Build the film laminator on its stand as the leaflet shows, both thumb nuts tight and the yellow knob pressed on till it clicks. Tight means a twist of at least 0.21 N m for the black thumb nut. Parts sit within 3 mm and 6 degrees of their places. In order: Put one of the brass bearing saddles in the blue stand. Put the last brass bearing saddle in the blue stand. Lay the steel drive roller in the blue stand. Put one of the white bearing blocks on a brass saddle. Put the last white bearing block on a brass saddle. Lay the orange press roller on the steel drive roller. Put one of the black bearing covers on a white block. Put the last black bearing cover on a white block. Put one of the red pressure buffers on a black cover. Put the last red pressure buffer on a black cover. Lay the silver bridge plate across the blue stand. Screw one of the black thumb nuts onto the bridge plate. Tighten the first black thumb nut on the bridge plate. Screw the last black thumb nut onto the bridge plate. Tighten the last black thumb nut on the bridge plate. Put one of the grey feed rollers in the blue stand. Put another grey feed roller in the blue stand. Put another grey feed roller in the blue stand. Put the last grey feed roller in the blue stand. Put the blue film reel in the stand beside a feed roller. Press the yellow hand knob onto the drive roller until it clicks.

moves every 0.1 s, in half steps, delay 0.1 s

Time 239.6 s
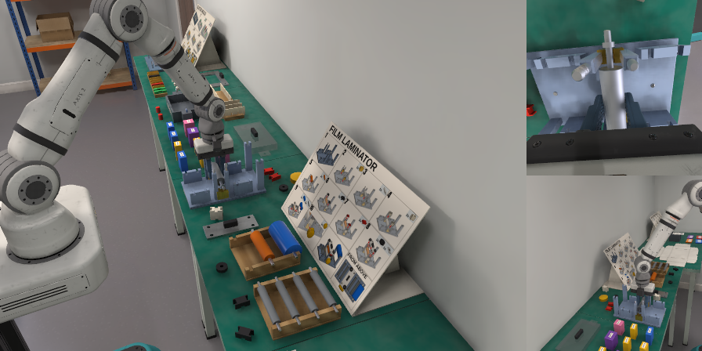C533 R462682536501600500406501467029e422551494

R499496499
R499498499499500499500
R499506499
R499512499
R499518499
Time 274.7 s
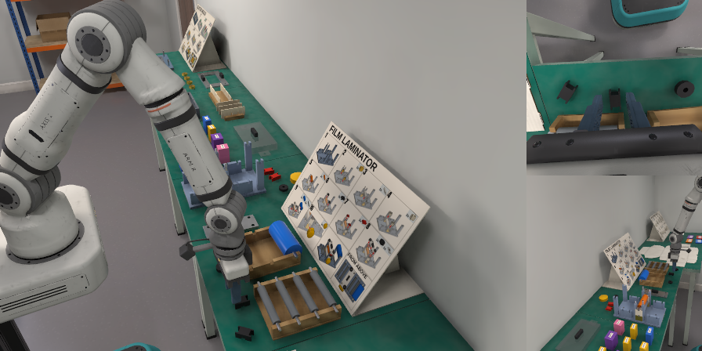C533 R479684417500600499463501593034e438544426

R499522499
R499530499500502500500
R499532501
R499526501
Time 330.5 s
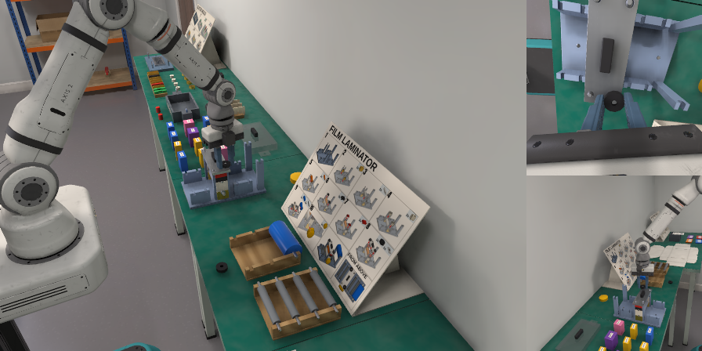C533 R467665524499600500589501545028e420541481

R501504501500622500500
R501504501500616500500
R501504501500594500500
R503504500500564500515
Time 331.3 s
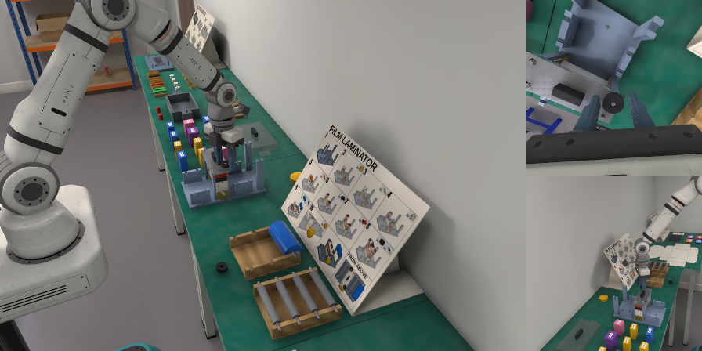C533 R469666526499600501579501438041e421541481

R499498501500474500500
R500500500500448500500
R499500499500416500500
R499500499500394500500
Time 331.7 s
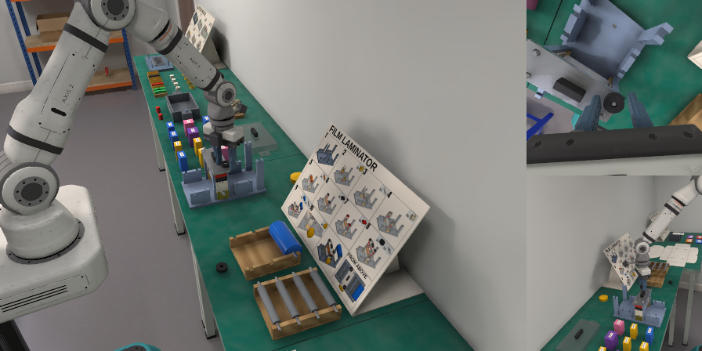C533 R469665526499600501585501447039e421541481

R500500500500384500500
R500498500500382500500
R500500500500380500500
R500500500500380500500
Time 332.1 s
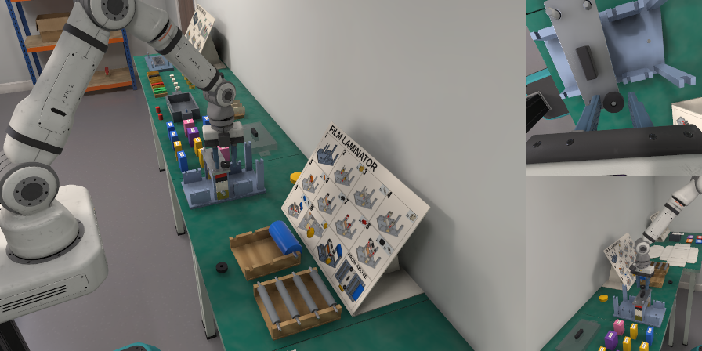C533 R468666525499600500596501528039e421541481

R500500500500380500500
R500498500500380500500
R500498500500380500500
R500500500499380501500
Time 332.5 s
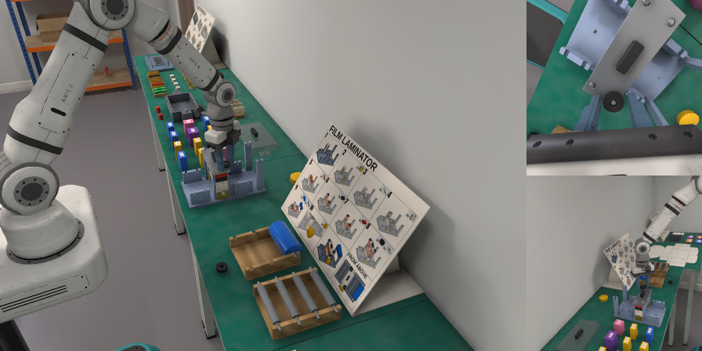C533 R468665523500600499543501591039e420541481

R500500500499380501500
R500500500500382500500
R499498499500382500500
R499500499500380500500
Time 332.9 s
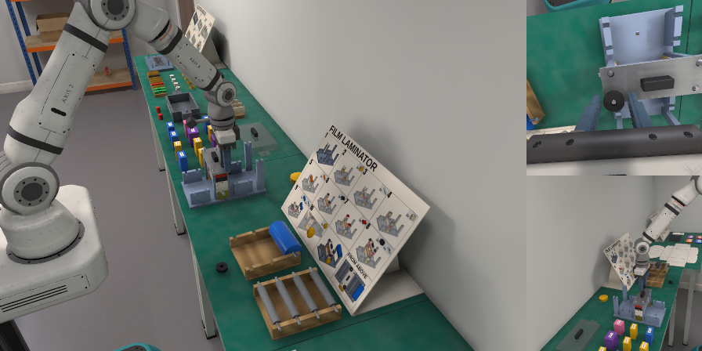C533 R469665523500600499461501592039e421541481

R500500500500380500500
R500500500500380500500
R500498500500380500500
R500498500500380500500
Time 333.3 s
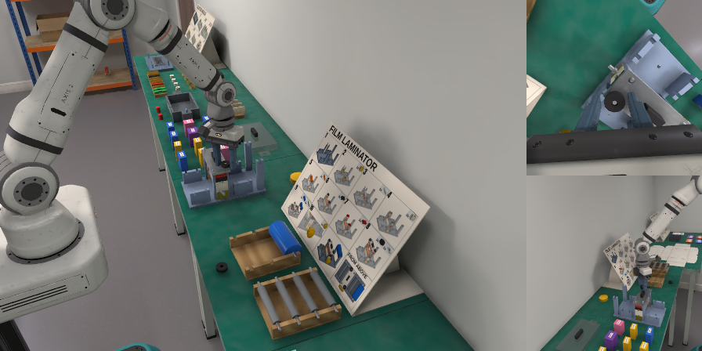C533 R470665523501600499405501532039e421541481

R500500500500380500500
R500500500500382500500
R500500500500382500500
R500500500500380500500
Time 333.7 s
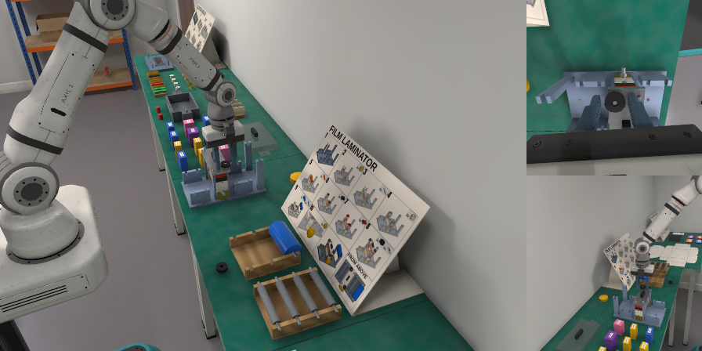C533 R471665524501600500413501451039e421541481

R500500500500380500500
R500498500500380500500
R500498500500380500500
R500500500501384499500
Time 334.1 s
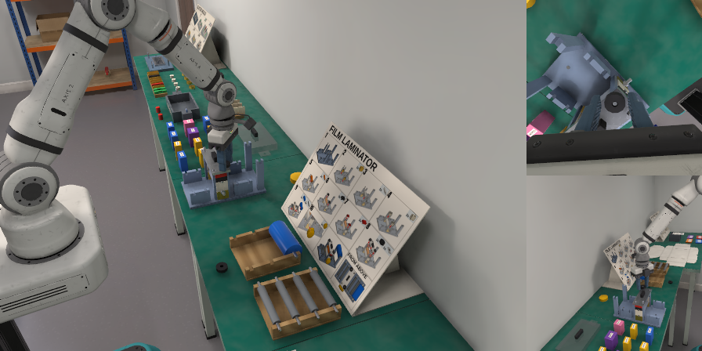C533 R471665525500600501479501402039e421541481

R500500500501402499500
R499500499500426500480
R499500499500458500500
R500500500500484500500
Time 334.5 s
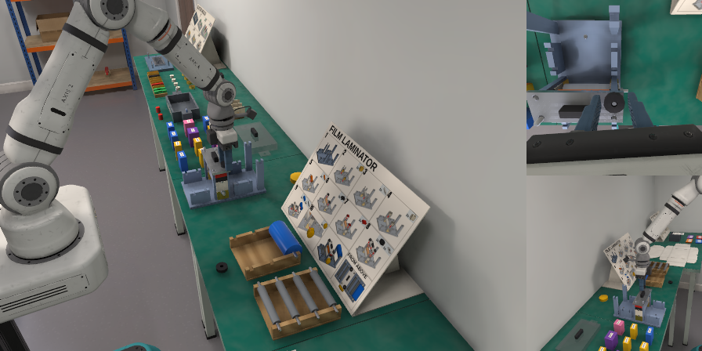C533 R470665526500600501546501411039e421541481

hold
hold
hold
R500498500500526500500
R500498500500556500500
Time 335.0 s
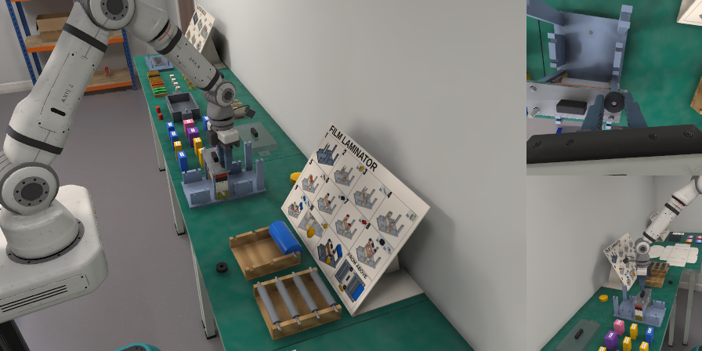C533 R470665526500600501553501415028e421541481

R500498500500586500500
R500498500500606500500
R500498500500618500500
R500498500500622500500
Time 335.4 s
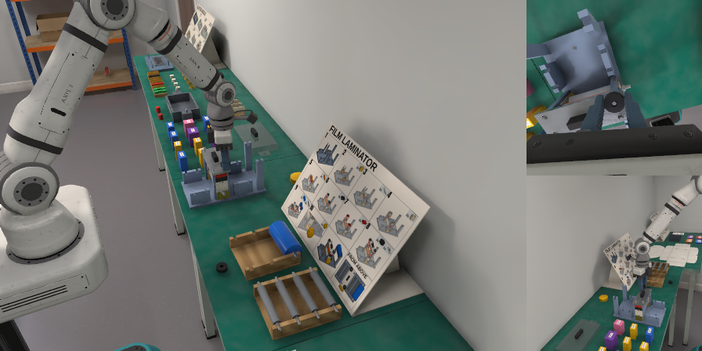C533 R471665526500600501501501400028e421541481

R500498500500622500500
R500498500500620500500
R501498501500620500500
R501498501500620500500
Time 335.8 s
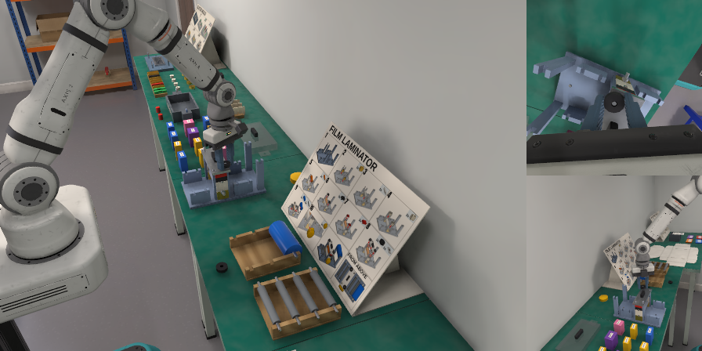C533 R471665524501600500426501433028e421541481

R501498501500622500500
R501498501500622500500
R501498501500622500500
R501500501500620500500
